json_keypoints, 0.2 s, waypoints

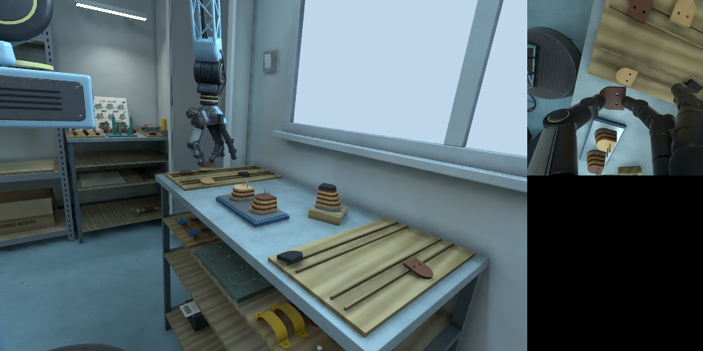R 525 235 114, 0 2 -100, 95 31 0, 26, tips 0 -29 176, 30 100 174, 0 21 178, -30 101 173. Base. Camera 134 -631 307, 57 78 -25, 81 -58 7
{"arm": {"points": [525.1, 232.6, 233.8, 503.0, 227.7, 113.7, 547.0, 242.0, 114.0], "thumb": [0.0, -28.5, 176.1], "index": [30.3, 100.4, 173.7], "middle": [0.0, 21.0, 178.4], "ring": [-30.3, 101.4, 173.2]}, "base": [0.0, 0.0, 0.000]}

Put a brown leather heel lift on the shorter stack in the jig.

{"arm": {"points": [533.3, 202.2, 238.7, 518.0, 200.5, 118.6, 548.5, 208.4, 118.8], "thumb": [0.0, -22.1, 174.1], "middle": [0.0, 12.6, 175.5], "ring": [-30.3, 101.0, 173.4]}}
